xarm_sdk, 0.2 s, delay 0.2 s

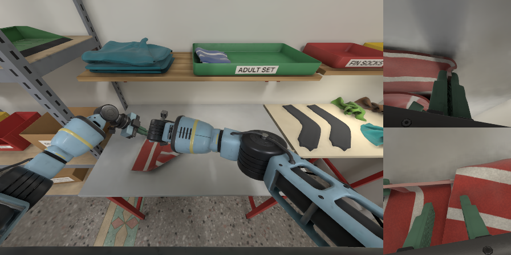R 612 132 806, 56 10 -82, 18 -98 1, 36. L 648 237 795, 23 -53 -82, 97 1 26, 3. Base. Head 0 46. Camera 200 0 1299, 70 0 -72, 0 -100 0
right.set_servo_cartesian([611.6, 132.3, 805.9, 179.4, -34.9, 10.7])
right.set_gripper_position(280)
left.set_servo_cartesian([647.6, 237.3, 795.0, 162.4, 30.8, 81.5])
left.set_gripper_position(21)
base.move(0.0, 0.0, 0.0)
head.move(0.1, 45.8)

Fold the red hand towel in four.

right.set_servo_cartesian([616.5, 133.3, 783.9, 179.5, -35.0, 10.8])
left.set_servo_cartesian([647.6, 237.2, 795.0, 162.6, 30.8, 81.5])
left.set_gripper_position(15)
base.move(0.0, -0.2, 0.0)
